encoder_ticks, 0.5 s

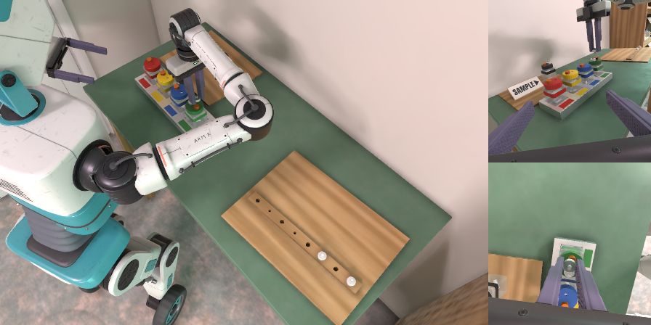R joints 95 41 -80 103 -83 102 -2, 443 -178 143, -1 0 -100, -91 42 1, 21. L joints 42 82 -64 107 -10 43 -105, 444 202 119, 33 -92 -21, -94 -33 0, 128. Torso joints 339. Base. Camera -199 -640 996, 48 23 -84, 43 -90 0
3128,2515,1135,3223,1104,3210,2026,21,2527,2982,1317,3269,1930,2541,855,128,339,0,0,2048

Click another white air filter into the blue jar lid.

3126,2355,1123,3092,1078,3193,2051,14,2527,2981,1317,3269,1930,2541,855,128,340,0,0,2048
